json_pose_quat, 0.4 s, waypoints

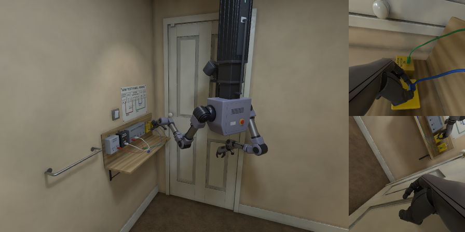R 300 -230 677, 39 -19 -90, 63 77 11, 15, tips 14 25 124, 22 67 126, 5 43 74, -11 40 66, -27 38 59. L 698 346 960, 52 55 -65, -82 53 -20, 4, tips 15 -32 124, 21 -58 125, 5 -45 63, -12 -43 55, -28 -40 51. Base. Camera -990 1017 1532, 85 -47 -24, -49 -87 0
{"right": {"position": [0.300, -0.230, 0.677], "rotation": [0.218, 0.338, 0.915, -0.022], "gripper": 0.015, "thumb": [0.014, 0.025, 0.124], "index": [0.022, 0.067, 0.126], "middle": [0.005, 0.043, 0.074], "ring": [-0.011, 0.040, 0.066], "little": [-0.027, 0.038, 0.059]}, "left": {"position": [0.698, 0.346, 0.960], "rotation": [0.403, -0.469, 0.778, 0.113], "gripper": 0.004, "thumb": [0.015, -0.032, 0.124], "index": [0.021, -0.058, 0.125], "middle": [0.005, -0.045, 0.063], "ring": [-0.012, -0.043, 0.055], "little": [-0.028, -0.040, 0.051]}, "base": [0.000, 0.000, 0.000]}

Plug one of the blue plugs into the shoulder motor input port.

{"right": {"index": [0.023, 0.068, 0.126]}, "left": {"position": [0.701, 0.350, 0.956], "rotation": [0.401, -0.469, 0.778, 0.117], "gripper": 0.000, "thumb": [0.017, -0.047, 0.119], "index": [0.020, -0.042, 0.120], "middle": [0.005, -0.044, 0.063], "ring": [-0.012, -0.043, 0.056]}}
